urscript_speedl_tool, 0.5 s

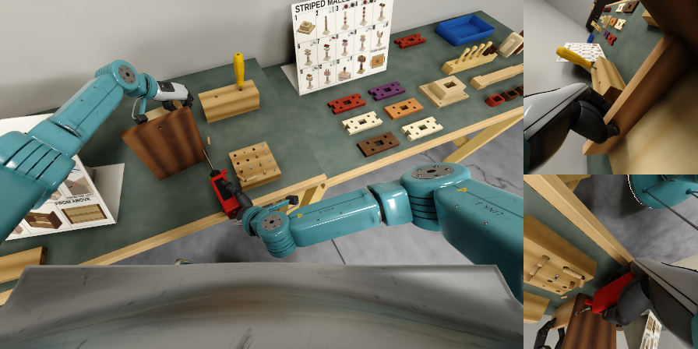R -94 555 255, -54 2 84, -30 93 -22, 36, tips 3 22 123, 21 69 125, 5 76 126. L -260 548 528, -14 96 24, -86 1 -51, 11, tips 10 -34 123, 21 -60 125, 6 -61 125. Base. Head 0 62. Camera 1409, 0 88 47, 100 0 0

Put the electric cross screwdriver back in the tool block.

speedl(in_tool([-0.001, -0.001, -0.017, 0.00, 0.00, 0.00]), a=5) # right
rq_move(200) # right
set_thumb([-0.002, 0.000, 0.001]) # right
set_index([0.000, 0.000, 0.000]) # right
set_middle([0.000, 0.000, 0.000]) # right
speedl(in_tool([-0.006, -0.001, -0.005, 0.00, 0.00, 0.00]), a=5) # left
rq_move(254) # left
set_thumb([0.000, 0.000, 0.000]) # left
set_index([0.000, 0.000, 0.000]) # left
set_middle([0.000, 0.000, 0.000]) # left
set_base([0.000, 0.000, 0.000])
set_head([0.00, 0.00])
